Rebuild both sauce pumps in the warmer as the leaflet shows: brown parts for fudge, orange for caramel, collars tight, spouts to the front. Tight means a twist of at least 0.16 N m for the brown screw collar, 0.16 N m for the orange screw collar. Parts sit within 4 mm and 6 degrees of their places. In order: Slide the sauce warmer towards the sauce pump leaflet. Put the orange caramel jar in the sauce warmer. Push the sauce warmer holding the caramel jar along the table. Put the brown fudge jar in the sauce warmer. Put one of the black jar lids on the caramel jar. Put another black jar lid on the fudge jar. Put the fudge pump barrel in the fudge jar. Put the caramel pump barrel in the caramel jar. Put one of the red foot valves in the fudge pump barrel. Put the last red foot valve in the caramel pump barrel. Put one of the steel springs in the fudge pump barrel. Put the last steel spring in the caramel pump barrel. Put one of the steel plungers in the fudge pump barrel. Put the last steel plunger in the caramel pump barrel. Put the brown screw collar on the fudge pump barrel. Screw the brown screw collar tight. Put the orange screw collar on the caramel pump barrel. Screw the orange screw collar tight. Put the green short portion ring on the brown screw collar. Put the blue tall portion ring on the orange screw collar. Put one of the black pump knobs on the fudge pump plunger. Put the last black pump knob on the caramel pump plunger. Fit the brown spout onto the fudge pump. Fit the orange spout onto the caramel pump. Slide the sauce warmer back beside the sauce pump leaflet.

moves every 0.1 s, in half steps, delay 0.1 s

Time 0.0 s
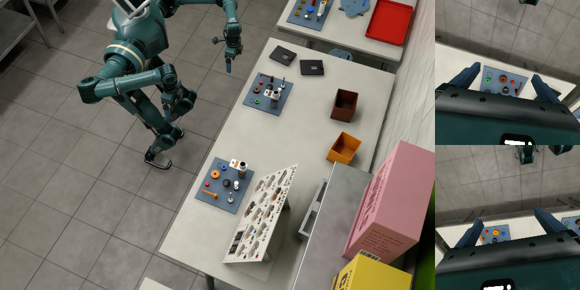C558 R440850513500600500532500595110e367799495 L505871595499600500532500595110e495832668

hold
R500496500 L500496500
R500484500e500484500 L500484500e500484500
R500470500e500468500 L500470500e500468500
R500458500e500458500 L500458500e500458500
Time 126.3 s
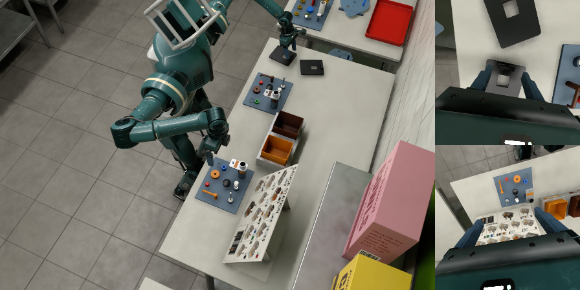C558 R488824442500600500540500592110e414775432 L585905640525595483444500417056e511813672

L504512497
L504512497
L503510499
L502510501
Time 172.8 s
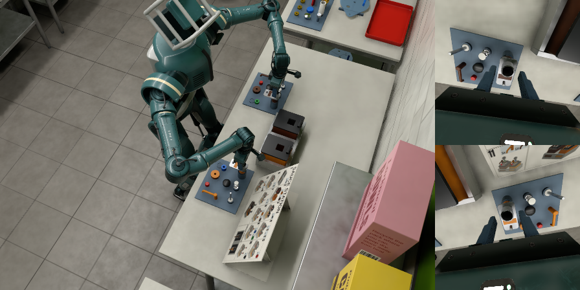C558 R515885462499600500460499408048e452821422 L557886561500600500459500409048e548824635

R500512500 L502508501
R501512498 L499508502500500500500
R501512498 L499510502
R500510500 L499510502
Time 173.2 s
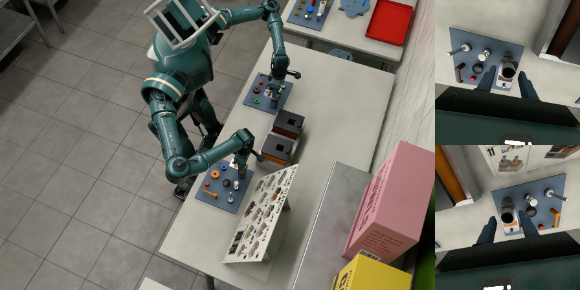C558 R515888462499600500460499408048e452822422 L557888561501600500460500408048e548825635

R500510500 L500508500
R500512500 L500508500
R500512500 L500510500
R500510500 L500510500
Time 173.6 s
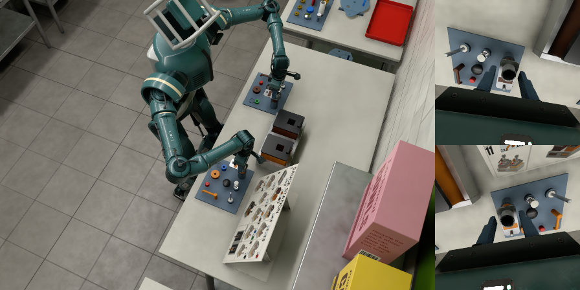C558 R515890462499600500460499408048e452823422 L557890562501600500460500408048e547826635

R500506500
hold
L500500500
hold
R500500500500500500460 L500500500500500500460
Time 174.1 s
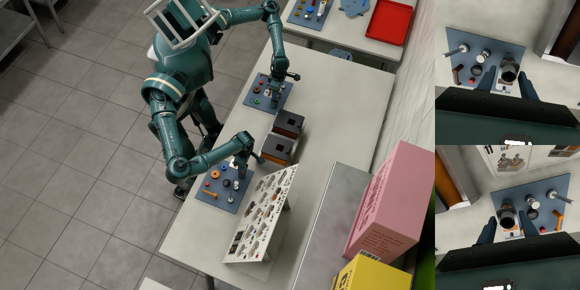C558 R515892462499600500460499408048e452823422 L557891562501600500460500408048e547826635

R500500500500500500460 L500500500500500500460
R500500500500500500460 L500500500500500500460
R500500500500500500465 L500500500500500500466
hold
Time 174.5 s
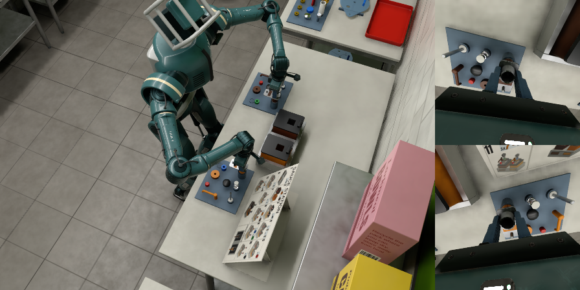C558 R515892462499600500460499408029e452823422 L557891561501600500460500408028e547826635

hold
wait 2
R500492500 L502490501
R500484500 L502476501
R500468500 L502452501
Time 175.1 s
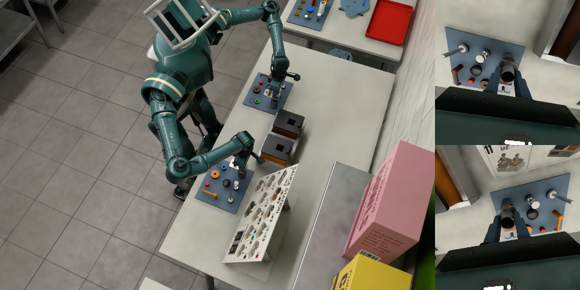C558 R515891462499600500460499408028e452823422 L557890561500600500460500408028e547825635

R500456500 L502434501
R500450500e497474496 L500422500
R499448502 L500420500
R499446502 L503424490
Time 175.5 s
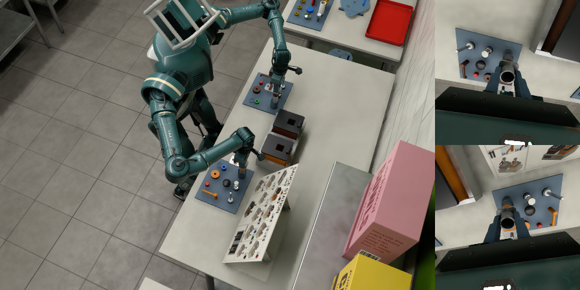C558 R515881462500600500460499408028e452818422 L557875561501600500460500408028e548819636

R502446501 L506428479
R506450501 L514440460
R512450504 L519452445
R521456506 L524468436
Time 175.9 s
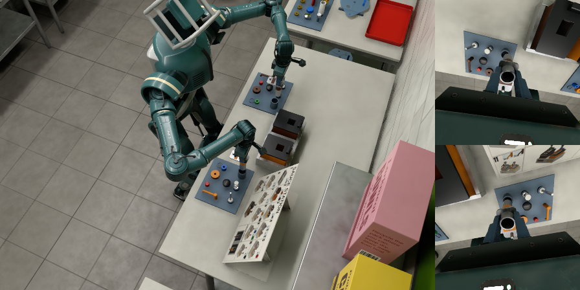C558 R515870463499600500460499408028e453814422 L559861555501600500460500408028e552815627

R534462508 L526478430
R539470511 L525490428
R543474513 L525498425
R545478514 L525502425
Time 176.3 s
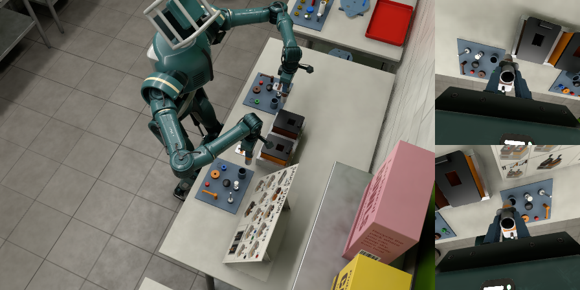C558 R523862465499600500460499408028e461812424 L565857539500600500460500408028e556813611

R546478512501500498500 L526502423
R543480513 L524504427
R538482513 L521504432
R529486510 L516502450
